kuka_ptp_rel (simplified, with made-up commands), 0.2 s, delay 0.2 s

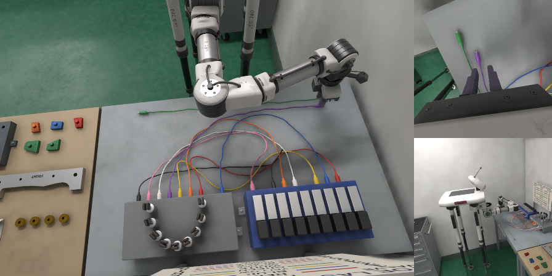R joints -2 88 -87 116 87 -86 22, 457 414 75, -1 14 -99, 99 11 0, 22. Torso joints 603. Base. Camera 945 106 824, -38 -10 -92, -10 99 -6

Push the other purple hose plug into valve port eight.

PTP_REL {A1 -0.34, A2 -0.32, A3 -0.22, A4 -0.28, A5 -0.35, A6 0.30, A7 -0.19}
